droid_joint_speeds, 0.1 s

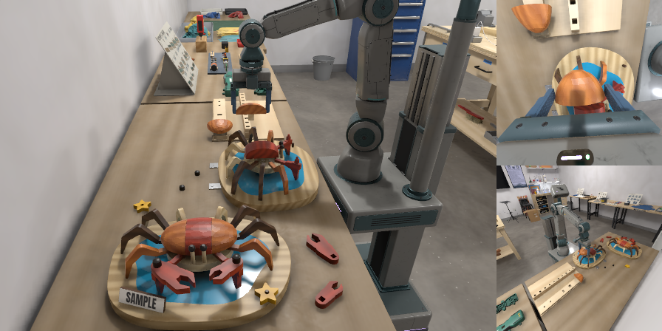R joints 26 -1 22 109 0 72 90, 437 -22 167, 0 0 -100, -100 7 0, 92. Torso joints 392. Base. Camera 594 1050 593, -12 -86 -50, -99 14 0

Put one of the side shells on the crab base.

[-0.24, -0.10, 0.22, 0.13, 0.05, -0.05, 0.45, 0.25, 0.000, 0.000, 0.000, 0.00]
